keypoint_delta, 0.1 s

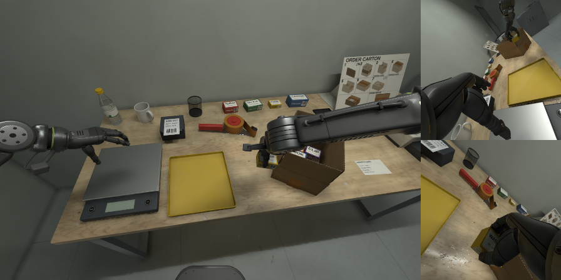R 176 451 313, 8 99 -15, 14 14 98, 39, tips 12 13 104, 19 65 105, 4 65 105, -11 65 102, -24 64 92. L -300 407 307, 21 97 15, -79 26 -56, 81, tips 12 10 103, 18 -89 104, 3 -90 105, -10 -90 102, -23 -88 86. Base. Head 0 49. Camera 1538, 0 75 66, 100 0 0

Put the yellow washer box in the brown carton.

R554475519495500511498497481t501533489i499483496m500489497r500495500l500497500 L500500500500500500500500500t500500500i500500500m500500500r500501501l500500500 B500500500 E500500
